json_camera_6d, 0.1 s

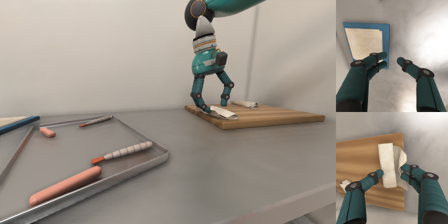R 136 -22 384, 25 94 25, -95 29 -11, 37, tips 0 -28 145, 12 27 147, -12 27 146. L -423 -18 203, -6 92 40, 29 40 -87, 21, tips 0 20 145, 12 -19 147, -12 -18 147. Base. Head -18 12. Camera 959, 0 -98 -21
{"right": {"position": [0.136, -0.022, 0.384], "rotation": [0.178, 0.208, -0.962, -0.951, 0.286, -0.114], "gripper": 0.037, "thumb": [0.000, -0.028, 0.145], "index": [0.012, 0.027, 0.147], "middle": [-0.012, 0.027, 0.146]}, "left": {"position": [-0.423, -0.018, 0.203], "rotation": [0.956, -0.063, 0.288, 0.288, 0.397, -0.871], "gripper": 0.021, "thumb": [0.000, 0.020, 0.145], "index": [0.012, -0.019, 0.147], "middle": [-0.012, -0.018, 0.147]}, "base": [0.000, 0.000, 0.000], "head": [-0.313, 0.209]}

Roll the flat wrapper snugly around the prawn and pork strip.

{"right": {"position": [0.132, -0.022, 0.382], "rotation": [0.178, 0.209, -0.962, -0.939, 0.327, -0.103], "gripper": 0.038, "thumb": [0.000, -0.027, 0.146], "index": [0.012, 0.026, 0.146], "middle": [-0.012, 0.027, 0.147]}, "left": {"position": [-0.423, -0.018, 0.203], "rotation": [0.956, -0.063, 0.287, 0.288, 0.398, -0.871], "gripper": 0.021, "thumb": [0.000, 0.019, 0.146], "index": [0.012, -0.019, 0.147], "middle": [-0.012, -0.018, 0.147]}, "base": [0.000, 0.000, 0.000], "head": [-0.312, 0.209]}
